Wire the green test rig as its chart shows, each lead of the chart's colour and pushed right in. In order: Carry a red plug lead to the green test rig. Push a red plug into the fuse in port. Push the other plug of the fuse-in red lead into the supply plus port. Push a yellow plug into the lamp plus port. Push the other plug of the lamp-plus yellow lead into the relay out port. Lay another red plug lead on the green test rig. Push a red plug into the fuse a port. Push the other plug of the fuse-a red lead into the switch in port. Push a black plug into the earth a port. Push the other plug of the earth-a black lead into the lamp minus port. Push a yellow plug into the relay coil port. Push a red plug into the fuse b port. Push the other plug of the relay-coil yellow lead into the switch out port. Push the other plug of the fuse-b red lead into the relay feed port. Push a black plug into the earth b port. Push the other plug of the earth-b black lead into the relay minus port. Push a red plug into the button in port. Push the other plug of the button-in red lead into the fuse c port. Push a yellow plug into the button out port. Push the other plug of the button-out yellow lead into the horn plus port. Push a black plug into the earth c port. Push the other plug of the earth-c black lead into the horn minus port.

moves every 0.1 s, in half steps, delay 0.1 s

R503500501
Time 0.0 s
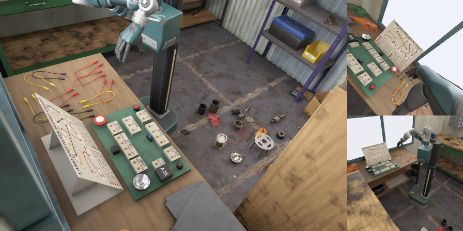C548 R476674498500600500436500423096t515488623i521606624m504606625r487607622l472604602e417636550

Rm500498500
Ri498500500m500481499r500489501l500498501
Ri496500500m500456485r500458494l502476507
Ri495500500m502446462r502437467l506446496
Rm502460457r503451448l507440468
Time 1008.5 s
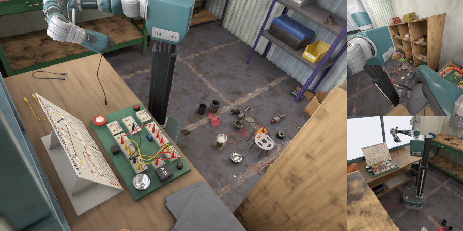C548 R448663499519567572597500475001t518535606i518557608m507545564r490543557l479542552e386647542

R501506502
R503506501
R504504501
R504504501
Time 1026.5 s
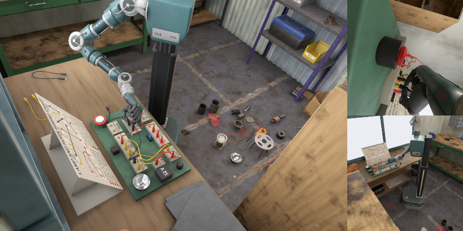C548 R478733446469538413592487462000t518535606i519556608m507545563r490543556l478542551e407697546

R501500502
hold
hold
R503500501
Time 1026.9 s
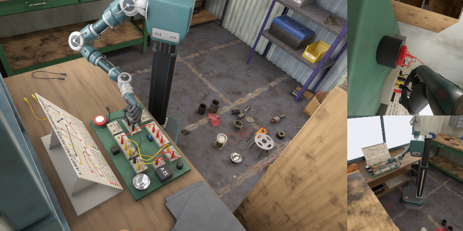C548 R478733446469538413592487462000t518535606i519556608m507545563r490543556l478542551e407697546

hold
hold
R503502501
hold
Ri501495498
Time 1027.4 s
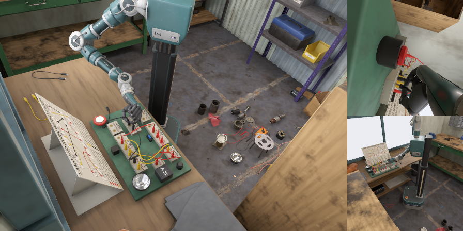C548 R478733446469538413592487462000t518535606i519556608m507545563r490543556l478542551e407697546

R503502501t502507496i501494497
Rt502508496i501493497
Rt502509495i502492496
Rt502510495
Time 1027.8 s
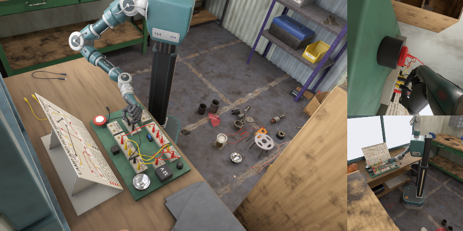C548 R478734446469538413592487462000t518536606i519556608m507545563r490543556l478542551e407698546

Rt502511494i502490495
R503502501i501490494
hold
hold
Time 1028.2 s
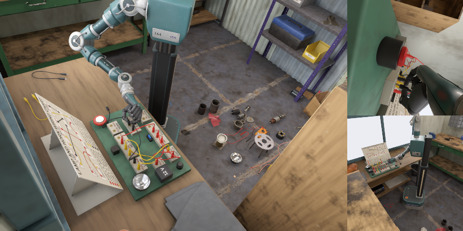C548 R478734446469538413592487462000t518536606i519556608m507545563r490543556l478542551e407698546

R503498501
R503496501
R500494500499500503500
R501494502499500504500t501508496i501494497
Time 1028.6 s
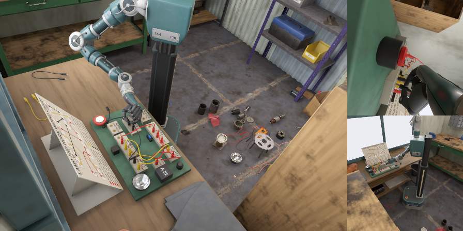C548 R478733446469538413592487462000t519536606i519556608m507545563r490543556l478542551e407697546

R501496504503498508500t501505497i501496498
R502498506504496511500
R504500505505494513500
R508500504505494513500
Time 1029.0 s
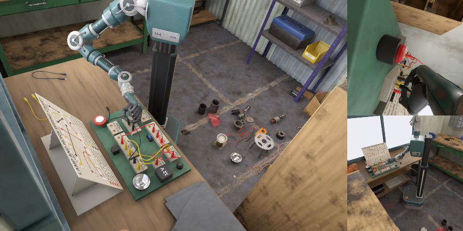C548 R478733447469537413593494464000t519535606i519556608m507545563r490543556l478542551e406696545

R510500503504496511500
R508500504503498508500
R505500502
hold
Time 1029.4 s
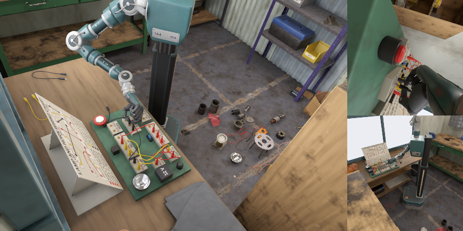C548 R479733447468537413594501466000t519535606i519556608m507545563r490543556l478542551e405695542

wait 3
R501498504
R502498506
hold
hold
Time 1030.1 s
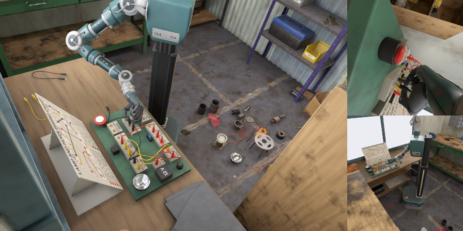C548 R479733448469537413594501466000t519535606i519556608m507545563r490543556l478542551e405694542

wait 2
R503502501
hold
R501502502
R501502502
hold
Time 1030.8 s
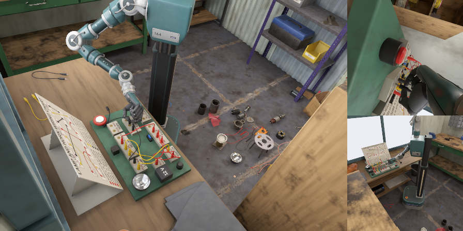C548 R479733448469537413594501466000t519535606i519556608m507545563r490543556l478542551e405695542

hold
R503500501
R503502503
hold
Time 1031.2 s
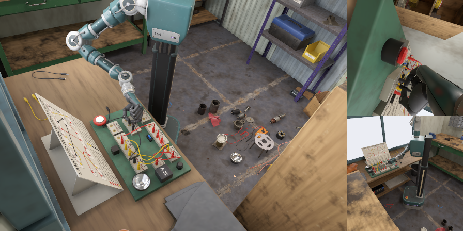C548 R479734448468537413594501466000t519535606i519556608m507545563r490543556l478542551e405695543

R503502501
hold
R504502501
R504502501
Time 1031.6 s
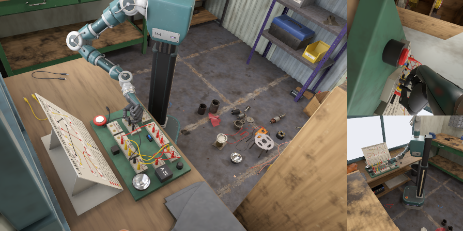C548 R479734448469537413594501466000t519535606i519556608m507545563r490543556l478542551e406695543

R502504499t500506497
Rt500507496i500495497
R503498501t501508496i501493497
hold
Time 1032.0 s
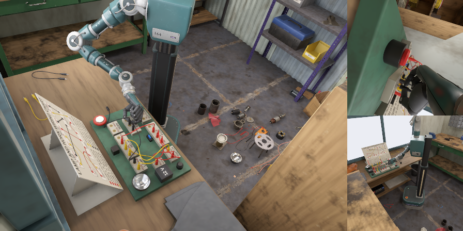C548 R479735448469537413594501466000t518536606i519556608m507545563r490543556l478542551e406695542

hold
Ri501493496
hold
hold
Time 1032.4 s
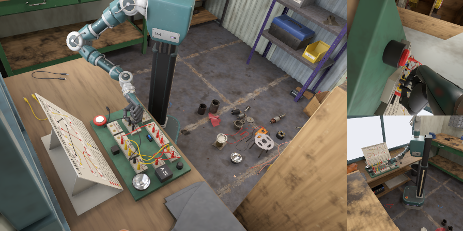C548 R479735448468537413594501466000t518535606i519556608m507545563r490543556l478542551e406695542

Rt501506497i501496498
Rt501505497
hold
Rt500505497
hold
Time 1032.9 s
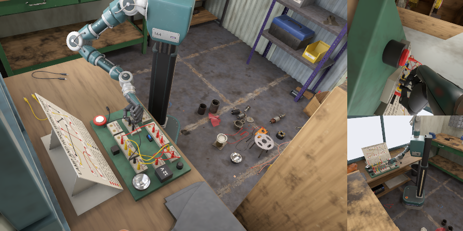C548 R479735448469537413594501466000t519535606i519556608m507545563r490543556l478542551e406695542

hold
hold
R501500502
hold
hold
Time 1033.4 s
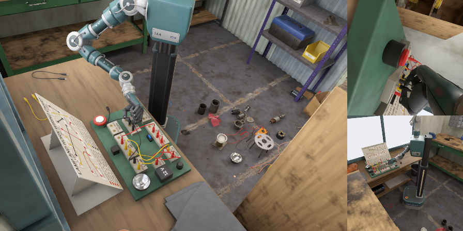C548 R479735448469537413594501466000t518535606i519556608m507545563r490543556l478542551e406695542

hold
hold
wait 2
R501502502
hold
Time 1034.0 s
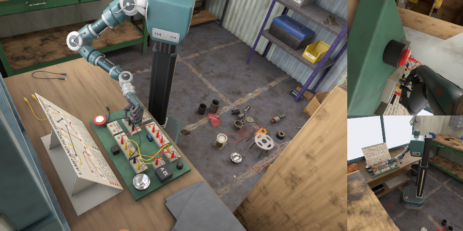C548 R479735448469537413594501466000t518535606i519556608m507545563r490543556l478542551e406695543

hold
R503502501t501506497i501495497
Rt501507496i501494496
Rt501508496i501493496
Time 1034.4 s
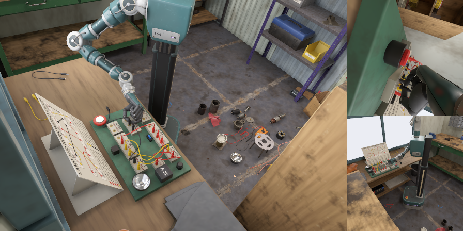C548 R479735448469537413594501466000t518535606i519556608m507545563r490543556l478542551e406695543

Rt501510495i501492496
Rt502511494i502491495
hold
hold
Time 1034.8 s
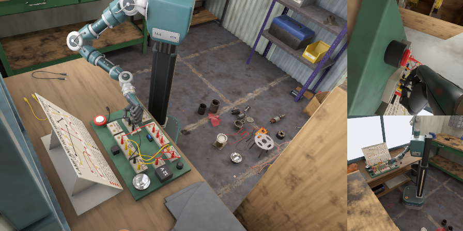C548 R479735448468537413594501466000t518536606i519556608m507545563r490543556l478542551e406695543

R501504502i501490494
hold
R501504502
hold
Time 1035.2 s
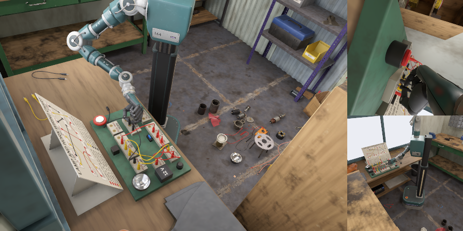C548 R479735448469537413594501466000t518536606i519556608m507545563r490543556l478542551e406695543

hold
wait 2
R503504501
R503506501
hold
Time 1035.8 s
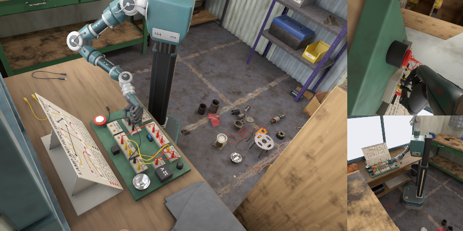C548 R479735448469537413594501466000t518536606i519556608m507545563r490543556l478542551e406695543

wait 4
R501504502
hold
hold
hold
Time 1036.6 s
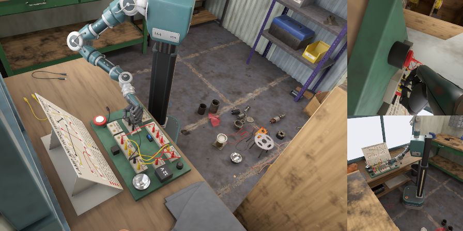C548 R479736448469537413594501466000t518536606i519556608m507545563r490543556l478542551e406696543

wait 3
Rt501506497i501495498
R501500502t499500500i500499500
Rt500499500i500501500
Rt500498500i500502500
R503500501t501497500i500503500
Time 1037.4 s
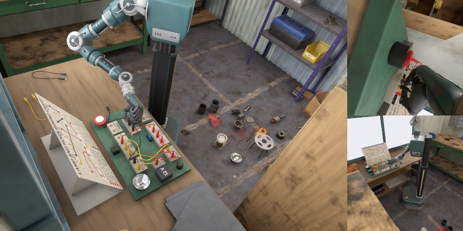C548 R479736448469537413594501466001t518535606i519556608m507545563r490543556l478542551e406696543

Rt500496500i499503500
Rt500496500i499506500m500499504r500499504l500499503
Rm500498507
Rm500498507r500497504l501498506
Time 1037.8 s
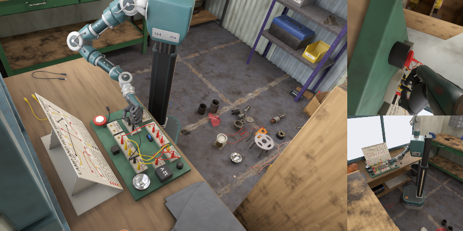C548 R479736448468537413594501466006t518531606i518560608m507545564r490542557l478541551e406696543

R501496497504498499500m500500506r500499505l500499504
R502494495509498497500m500500505r500499505l500500503
R502492493513500495500r500500504l500500502
R502494495513500495500
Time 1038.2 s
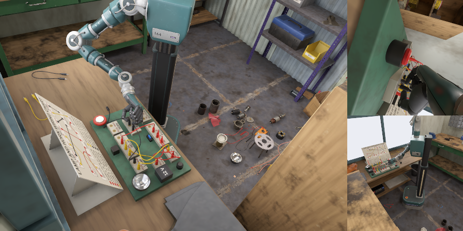C548 R479736448470540414594501467009t518530606i518564608m507543572r490540563l478540557e405694542

R501494496511500496500r500500502l500500501
R501494496511500494500r500500501l500500501
R501494496
hold
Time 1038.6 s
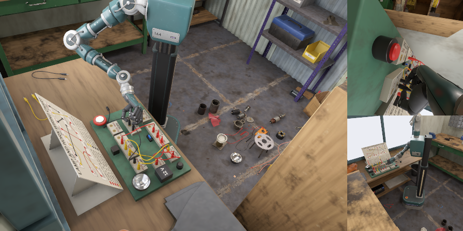C548 R479735446471549418594500467008t518530606i518564608m507543574r490540566l478540559e403691538

hold
hold
Rt500505500i501495500
hold
Ri500495500
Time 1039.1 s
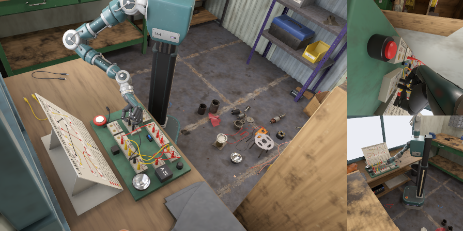C548 R479735446471550418594500467007t518531606i518563608m507543574r490540566l478540559e403691538

Rt499497500i500495500
R503500501i501495500
Rt500500499i500498499
Rt501507497i501495496m500501498r500500498l501500499
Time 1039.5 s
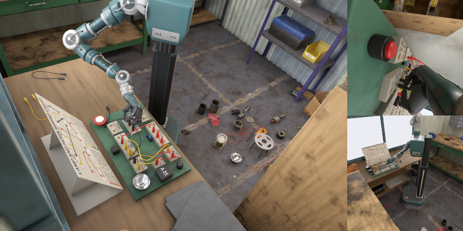C548 R479735446471550418594500467004t517531607i519557608m507543574r490540566l478540559e403691538

Rt502512495i502492494m500500497r500500497l501500497
Rt501511495i502491494m500500497r500500497
Rt501512494i502489494m500500497r500500497l501500498
Rt501512495m500500497r500500497l500500498
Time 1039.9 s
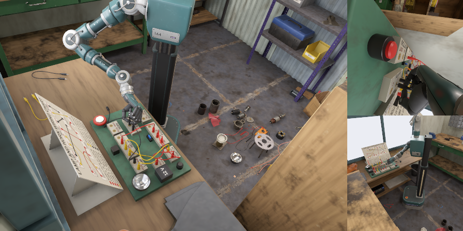C548 R479735446471550418594500467000t518534605i520556607m507543571r490540563l479540557e403691538

Rm500500497r500500497l500500498
Rm500500497r500500497l500500498
hold
Rm500500497r500501497l500501498
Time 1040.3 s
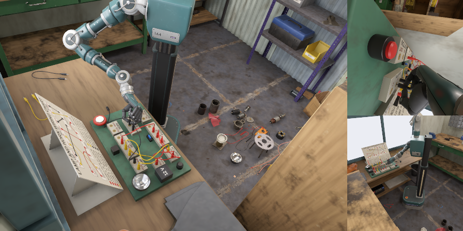C548 R479735446471550418594500467000t518535606i519556607m507544567r490540560l479540554e403691538

hold
Rm500500497l500501498
R503500501t502514492i503487492m500501498r499501499l500501499
R503504501i503486492l500501499
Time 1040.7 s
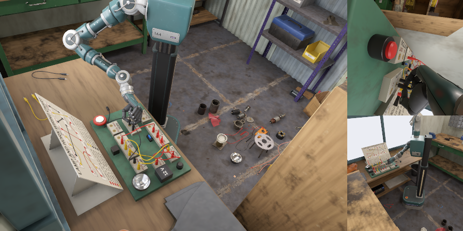C548 R479735446471550418594500467000t518535606i519556607m507544564r491541557l479541552e403691538

Rt502515493r499501499
R503504501r500502499
hold
Ri503485491
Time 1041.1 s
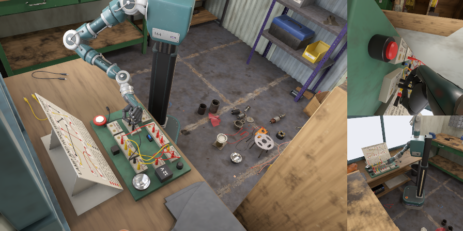C548 R479735446471549418594500467000t517536605i519556607m507545563r490542556l478542551e404691538

hold
hold
R501506502
R501508502
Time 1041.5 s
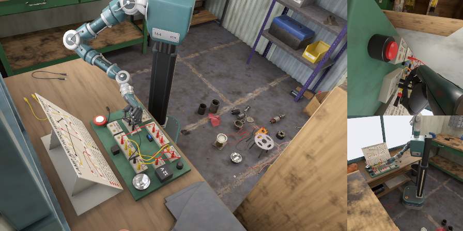C548 R479735446472550418594500467000t517536605i519556607m507545563r490543556l478542551e404691538

R501508502503500501500
hold
hold
hold
